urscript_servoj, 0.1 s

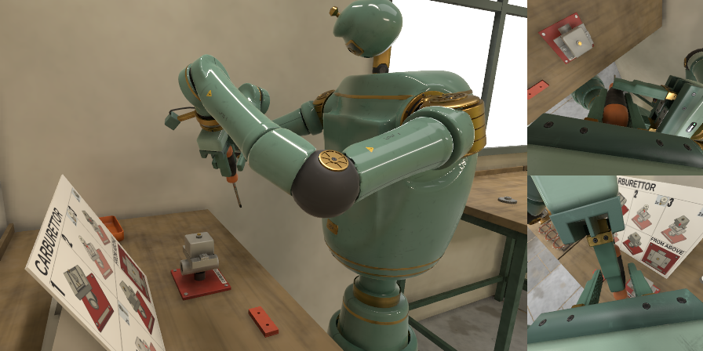R joints 67 28 -54 130 84 -90 -126, 420 22 286, 40 68 -62, 87 -50 0, 46. L joints 79 24 -55 96 145 -118 -97, 420 23 282, -28 -50 -82, -41 -71 57, 29. Torso joints 368. Base. Camera 549 777 444, -26 -94 -23, -97 26 3
servoj([1.1758, 0.4900, -0.9508, 2.2629, 1.4624, -1.5730, -2.1966]) # right
rq_move(149) # right
servoj([1.3847, 0.4136, -0.9663, 1.6823, 2.5233, -2.0668, -1.6872]) # left
rq_move(188) # left
set_torso([0.368])
set_base([0.000, 0.000, 0.0000])

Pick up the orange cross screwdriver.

servoj([1.1869, 0.5061, -0.9439, 2.2811, 1.4831, -1.5783, -2.1837]) # right
rq_move(255) # left
set_base([0.000, 0.000, -0.0003])
